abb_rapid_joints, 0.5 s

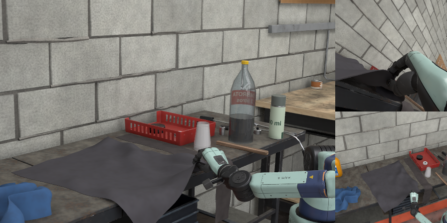R joints -89 80 -81 123 -36 38 124, 454 -32 962, 37 -80 -47, 21 -43 88, 0, tips 13 43 122, 23 54 126, 7 56 127, -10 43 56, -22 41 51. Camera 687 1647 1524, -7 -97 -22, -100 7 2
MoveAbsJ [-88.7,80.0,-80.8,122.6,-36.2,38.5,123.7], vmax, fine, tool0;
g_MoveTo 0.0;
Set_thumb [13.0,43.3,122.3];
Set_index [23.0,54.3,125.8];
Set_middle [6.7,56.5,126.6];
Set_ring [-9.9,42.8,56.0];
Set_little [-21.7,41.5,50.8];

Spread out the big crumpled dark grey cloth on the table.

MoveAbsJ [-88.8,80.0,-80.9,122.6,-36.3,38.4,123.7], vmax, fine, tool0;
g_MoveTo 22.3;
Set_thumb [15.8,26.7,124.9];
Set_index [23.8,66.3,125.1];
Set_middle [6.5,65.6,125.1];
Set_ring [-9.9,40.8,64.5];
Set_little [-20.8,39.2,59.0];
